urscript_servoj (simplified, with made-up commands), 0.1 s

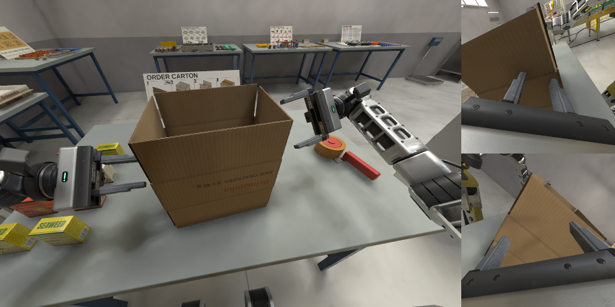R joints 48 47 -29 74 141 -100 56, 444 -219 244, -26 96 -12, 60 26 76, 110. L joints 3 62 -6 122 135 -53 78, 360 148 210, 15 -98 -14, -83 -5 -56, 44. Torso joints 332. Base. Head -8 42. Camera 123 -12 451, 74 -10 -67, -14 -99 0
right: servoj([0.8464, 0.8220, -0.5020, 1.2859, 2.4589, -1.7489, 0.9722])
right: rq_move(0)
left: servoj([0.0570, 1.0887, -0.1071, 2.1315, 2.3524, -0.9319, 1.3590])
left: rq_move(152)
set_torso([0.332])
set_base([0.000, 0.000, 0.0000])
set_head([-0.1386, 0.7325])

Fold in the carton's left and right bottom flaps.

right: servoj([0.8848, 0.8187, -0.3999, 1.3705, 2.3943, -1.7650, 0.7117])
left: servoj([0.1306, 1.1191, -0.0559, 2.1845, 2.2696, -0.9768, 1.2403])
left: rq_move(175)
set_base([0.000, 0.000, 0.0004])
